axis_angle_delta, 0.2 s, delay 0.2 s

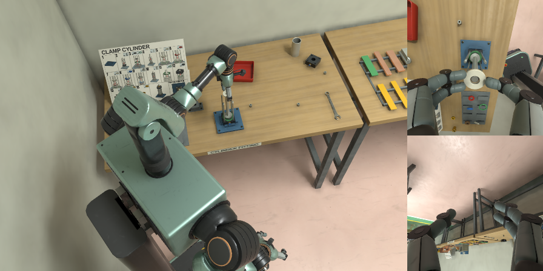R 284 -208 946, 51 12 -85, -23 97 0, 70, tips 0 -44 145, 12 43 147, -12 43 147. L 576 380 1065, 0 0 -100, -51 -86 0, 30, tips 0 25 130, 12 -22 131, -12 -23 131. Base. Camera -69 -425 2317, 28 47 -84, 77 -63 -9

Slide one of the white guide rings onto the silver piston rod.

right position: 0.0 0.0 0.0; gripper: 7.0; thumb: 0.0 0.1 0.0; index: 0.0 0.0 0.0; middle: 0.0 0.0 0.0
left position: 0.0 0.0 -0.7; gripper: 2.6; thumb: 0.0 -0.3 -0.1; index: 0.0 0.2 0.0; middle: 0.0 0.2 0.0
base: 0.0 0.0 0.0
